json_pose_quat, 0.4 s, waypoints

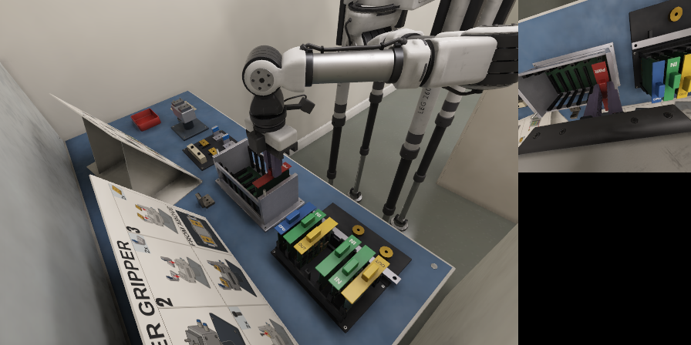R 683 85 143, 0 0 -100, 3 100 0, 11. Base. Camera 940 423 535, -39 -62 -68, -77 62 -12
{"arm": {"position": [0.683, 0.085, 0.143], "rotation": [0.001, 0.013, 1.000, 0.000], "gripper": 0.011}, "base": [0.000, 0.000, 0.000]}

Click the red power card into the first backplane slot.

{"arm": {"position": [0.683, 0.085, 0.133], "rotation": [0.004, 0.016, 1.000, -0.001], "gripper": 0.000}, "base": [-0.001, 0.000, 0.000]}
